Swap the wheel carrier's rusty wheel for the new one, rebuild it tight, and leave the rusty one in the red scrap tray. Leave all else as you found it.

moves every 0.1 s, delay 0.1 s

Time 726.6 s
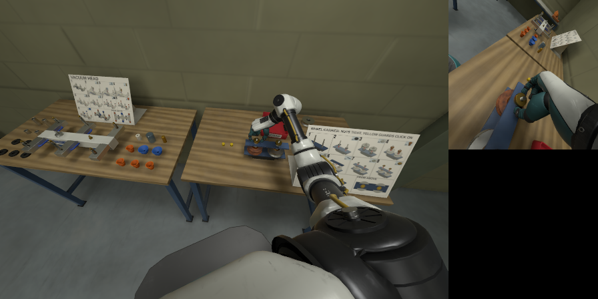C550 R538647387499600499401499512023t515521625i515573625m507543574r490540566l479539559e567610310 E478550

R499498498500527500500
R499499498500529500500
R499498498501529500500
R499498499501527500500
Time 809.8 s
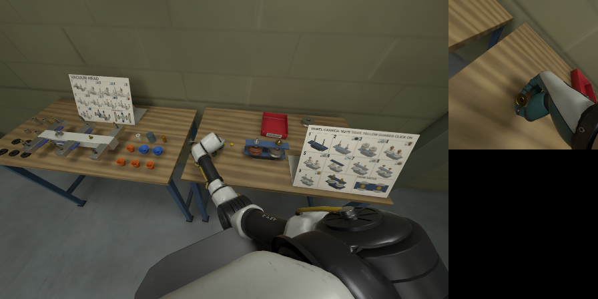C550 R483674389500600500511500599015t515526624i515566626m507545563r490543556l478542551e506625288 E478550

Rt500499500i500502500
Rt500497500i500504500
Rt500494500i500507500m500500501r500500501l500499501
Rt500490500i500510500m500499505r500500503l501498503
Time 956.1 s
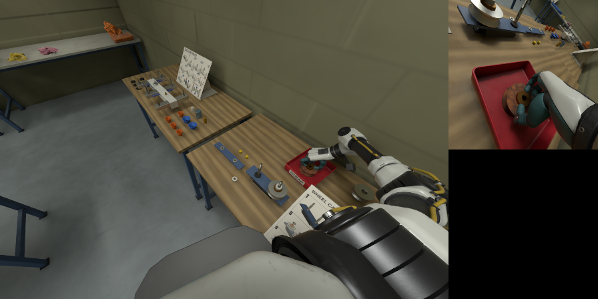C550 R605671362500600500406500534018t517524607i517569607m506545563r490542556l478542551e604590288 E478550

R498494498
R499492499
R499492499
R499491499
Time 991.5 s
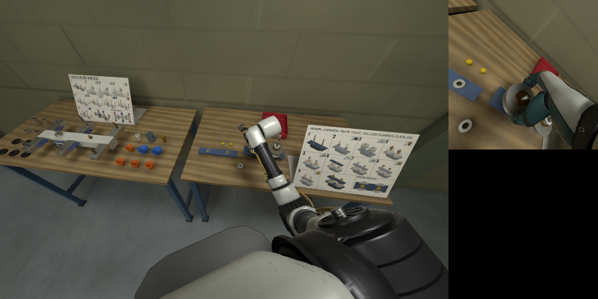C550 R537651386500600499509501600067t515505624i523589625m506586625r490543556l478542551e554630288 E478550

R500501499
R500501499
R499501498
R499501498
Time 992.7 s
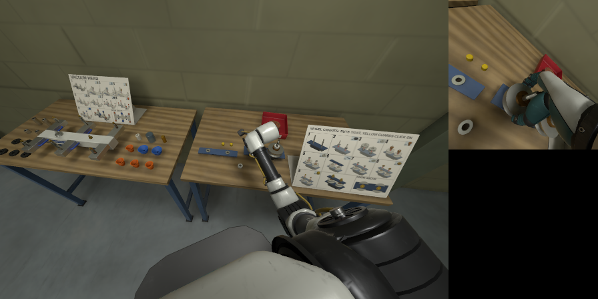C550 R537658386500600500509500600067t514505624i523588625m506586625r490543556l478542551e553631287 E478550

R499498499
R499498499
R499498498
R499498498
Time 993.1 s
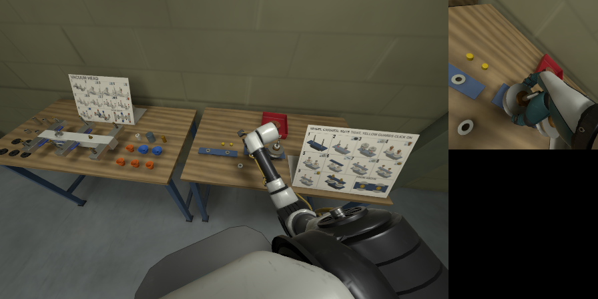C550 R537659386500600500509501600067t514505624i523588625m506586625r490543556l478542551e552631286 E478550

R499498499
R500498499
R500499499t504537495
R499495499
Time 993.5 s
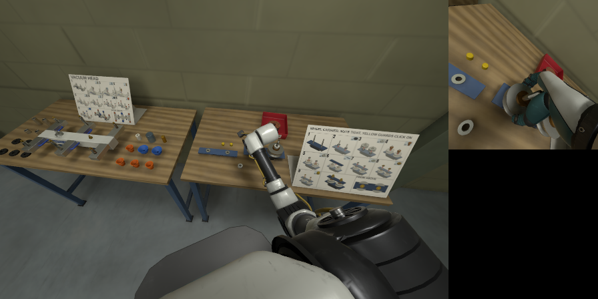C550 R537659387499600500509500600067t513505624i523588625m506586625r490543556l478542551e552631286 E478550

hold
R499496499
hold
hold
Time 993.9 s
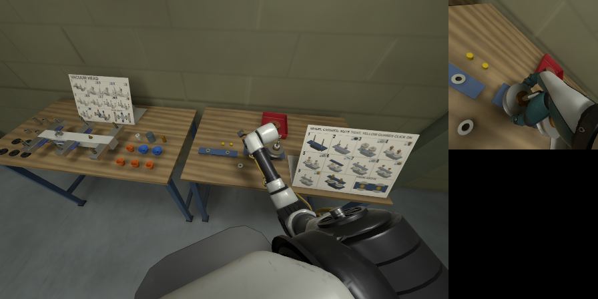C550 R537659387500600499509501600067t514505624i523588625m506586625r490543556l478542551e552631286 E478550

hold
R499498499t503526498i499486500m500487498
R499499498t501508500i500496500m500496499
Rt500499500i500501500m500501500
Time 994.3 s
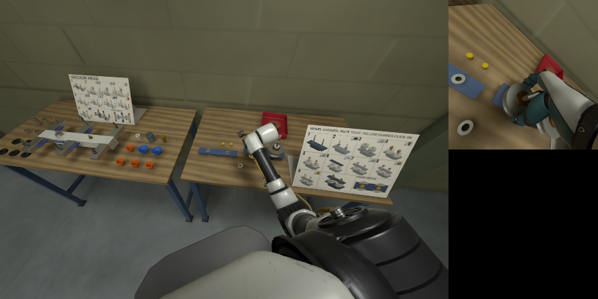C550 R537659387500600500509500600068t514504624i523588625m506586625r490543556l478542551e552631286 E478550

Rt500497500i500503500m500503500
Rt500495500i500505500m500506500
Rt501486499i500512500m500516500r500499502l501498503
Rt501489499m500515499r500498506l500498505
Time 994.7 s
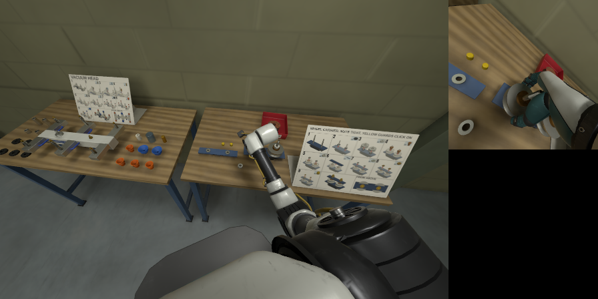C550 R537659387499600500509500600078t514499624i524593625m506592625r490543556l478541551e553631286 E478550

Rt501494500m500508500r500499504l500499504
Rm500501500r500497504l500500502
Rt500501500r500498504l500500502
Rm500499500
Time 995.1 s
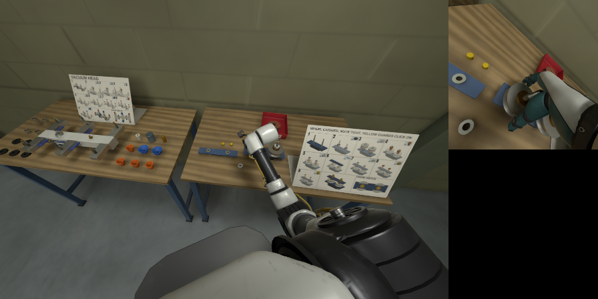C550 R537659387500600500509500600096t515490624i524603625m506603625r490540562l478540556e553631286 E478550

hold
Rt500501501r500501502l501500502
hold
hold
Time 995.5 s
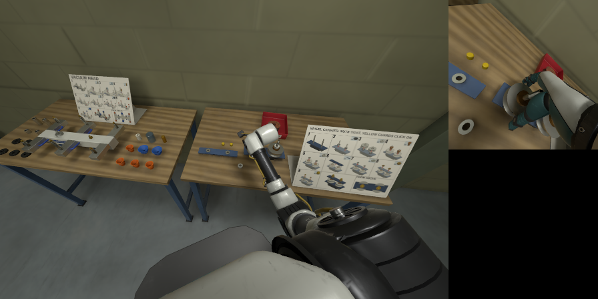C550 R537660387500600500509500600096t515492624i524603625m506603625r490540565l479540558e553631286 E478550

Rl500500501
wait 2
R499488500
R499479500
R500474500
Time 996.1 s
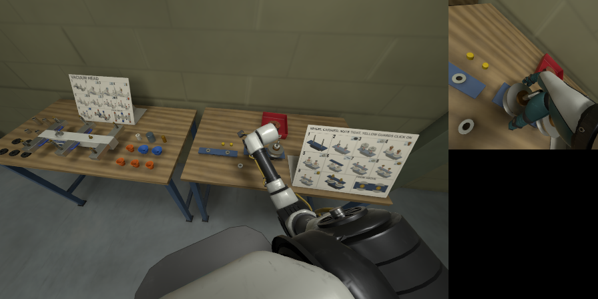C550 R537658387500600500510500600096t515492624i524603625m506602625r490540566l479540559e553631287 E478550

R500474498
R500474498
R499473499
R498473500
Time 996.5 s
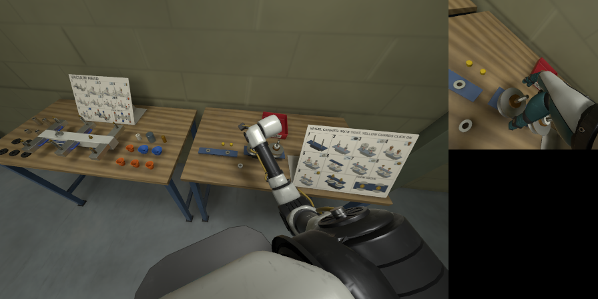C550 R538648387500600500510500600096t515492624i524603625m506602625r490540566l479540559e554629290 E478550

R498476500
R499484500
hold
hold
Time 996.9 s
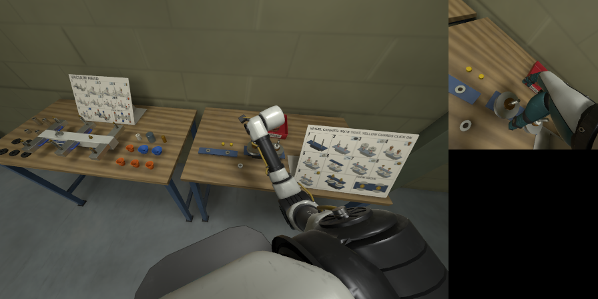C550 R537639387500600500510500600096t515492624i524603625m506602625r490540566l479540559e554627294 E478550

hold
hold
R491499493t500507500i500493500m500494500
R483500486501500499500t500513500i500487500m500488500
R478502481t500512500i500488500m500488500
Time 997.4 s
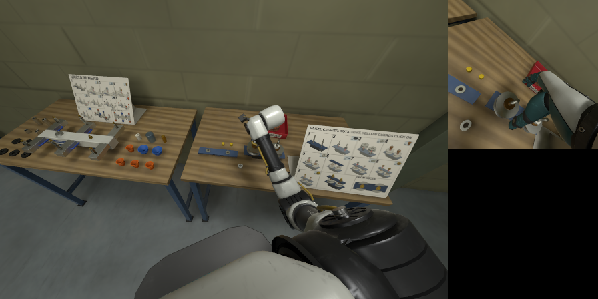C550 R537639387500600500510500600095t515492624i524602625m506602625r490540566l479540559e553627293 E478550

R478505479t500511500i500488500m500488500
R478511478t500513500i500488500m500488500
R480516478t500513500i500488500m500488500
R482521479t500503500i500499500m500499500
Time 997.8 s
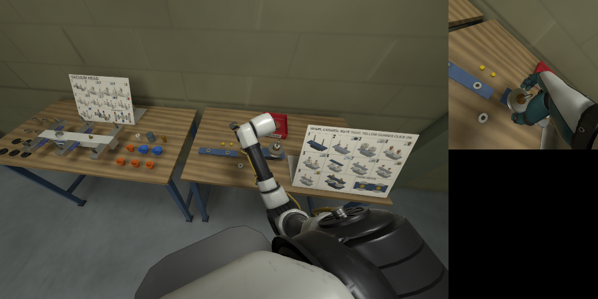C550 R528642378500600501509499600059t515510625i523583625m506585625r490540566l479540559e543632286 E478550

R484525481t501513498i500494499m500494498r500500498l500500499
R486528483t500500499i500498500m500498500r499500500l500499500
R489530486t501512498i500491499m500491499r500500499l500500499
R492530489t499497501i500500501m500498501r500500501l500500501
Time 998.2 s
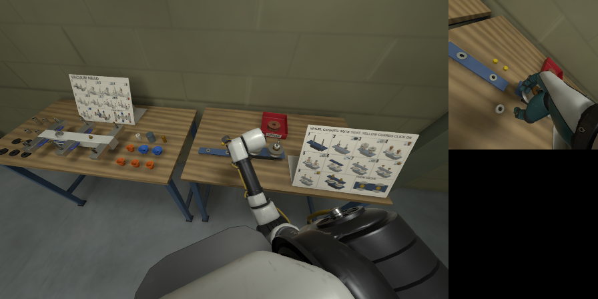C550 R521653371500600501510499600040t516521624i523576625m506577624r490540565l478539559e536636275 E478550

R495530491t500509499i500496499m500497499r500500499l501500500
R497527493t499495501i500503501m500502501r500500501l501500501
R498522495i500502500
R498513497
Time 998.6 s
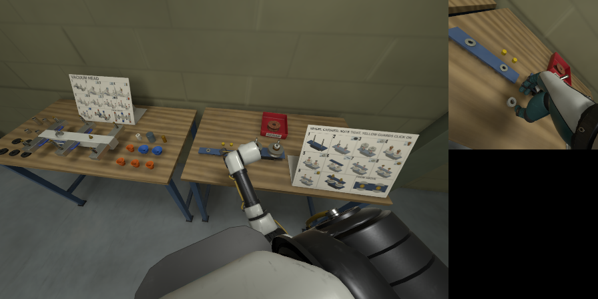C550 R519664367501600500509500600033t515525623i523572625m506573624r490540565l479539559e534638267 E478550

hold
hold
hold
hold
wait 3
